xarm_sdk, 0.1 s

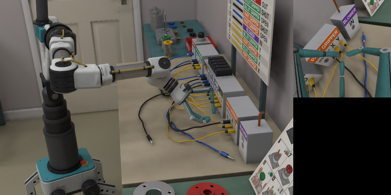R 491 -744 78, 57 -56 -60, -70 5 -71, 30, tips 0 -21 168, 19 11 168, -19 11 167. Base. Camera -253 -1905 877, 33 83 -45, 91 -40 -6
arm.set_servo_cartesian([490.8, -743.7, 78.3, -130.1, -21.4, -117.6])
arm.set_gripper_position(146)
arm.move_thumb(0.0, -21.0, 167.6)
arm.move_index(18.6, 11.0, 167.6)
arm.move_middle(-18.5, 10.9, 167.3)
base.move(0.0, 0.0, 0.0)

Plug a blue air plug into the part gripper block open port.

arm.set_servo_cartesian([476.7, -765.6, 70.4, -134.7, -16.5, -124.1])
arm.move_index(18.7, 11.1, 167.5)
arm.move_middle(-17.9, 10.3, 167.3)
base.move(0.1, 0.1, 0.0)
